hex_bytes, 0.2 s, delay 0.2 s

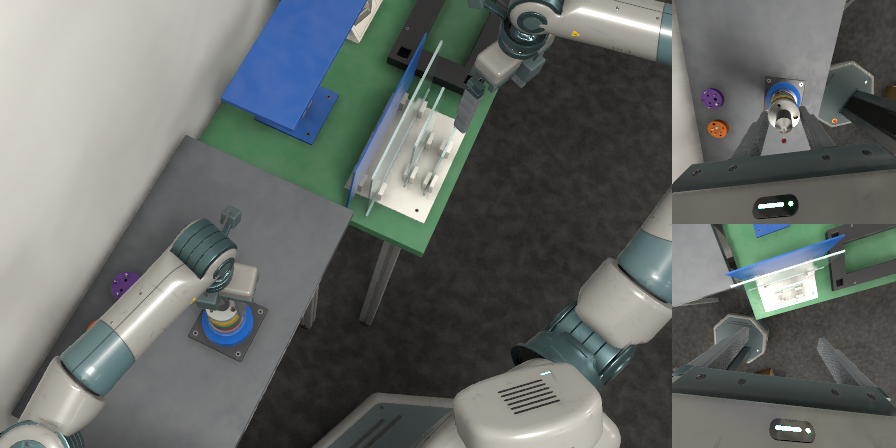R 314 1073 648, 0 100 0, 76 0 66, 128. L -129 1233 337, 0 100 -1, 98 -1 -18, 57. Base. Camera 1373, 5 93 37, 100 -5 0

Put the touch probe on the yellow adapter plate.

8008008008008008000008057FB83A800800800A46800800800
